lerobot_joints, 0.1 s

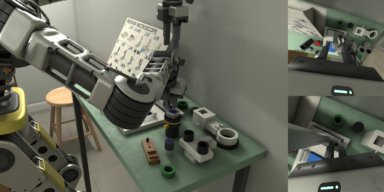R joints 52 44 -68 102 58 -63 12, 490 -136 46, 33 30 -90, 67 -75 0, 14. L joints 103 -13 -96 44 -75 93 -119, 505 -91 251, 0 0 -100, 8 -100 0, 40. Torso joints 404. Base. Camera 78 -847 484, 36 82 -44, 92 -40 -1
{"right_j1.pos": 52.0, "right_j2.pos": 44.3, "right_j3.pos": -68.1, "right_j4.pos": 102.2, "right_j5.pos": 57.8, "right_j6.pos": -63.5, "right_j7.pos": 12.4, "right_grip.pos": 12, "left_j1.pos": 102.9, "left_j2.pos": -12.8, "left_j3.pos": -96.2, "left_j4.pos": 43.6, "left_j5.pos": -74.7, "left_j6.pos": 92.9, "left_j7.pos": -119.1, "left_grip.pos": 36, "t1.pos": 404.4, "forward.pos": 0.0, "left.pos": 0.0, "turn_left.pos": 0.0}

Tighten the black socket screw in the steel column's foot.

{"right_j1.pos": 53.0, "right_j2.pos": 44.6, "right_j3.pos": -68.4, "right_j4.pos": 100.0, "right_j5.pos": 63.6, "right_j6.pos": -62.2, "right_j7.pos": 1.2, "right_grip.pos": 12, "left_j1.pos": 102.9, "left_j2.pos": -12.8, "left_j3.pos": -96.2, "left_j4.pos": 43.6, "left_j5.pos": -74.7, "left_j6.pos": 92.9, "left_j7.pos": -119.1, "left_grip.pos": 36, "t1.pos": 404.4, "forward.pos": -0.1, "left.pos": -0.1, "turn_left.pos": 0.0}
